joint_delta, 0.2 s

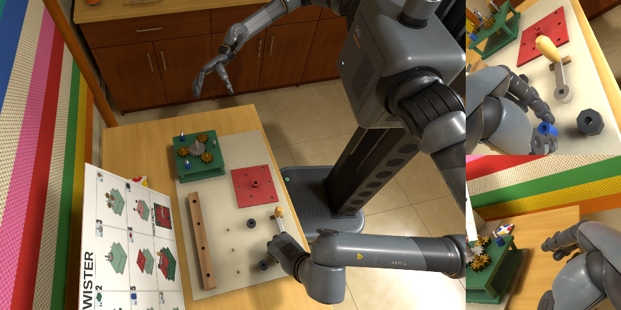R joints 20 71 -41 104 -65 23 -169, 526 -115 116, -9 80 -60, 100 9 -3, 96, tips 17 -13 122, 29 106 123, 6 107 125, -18 107 121. L joints -38 64 25 120 101 -67 -61, 347 425 36, 0 0 -100, -50 87 0, 2, tips 16 -33 123, 25 -59 125, 6 -43 65, -13 -41 58. Torso joints 630. Base. Camera 508 615 827, -4 -55 -84, -100 4 2

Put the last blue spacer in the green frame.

L496502521507509487509498t503492498i499508497m500499498r500500499 B500500500
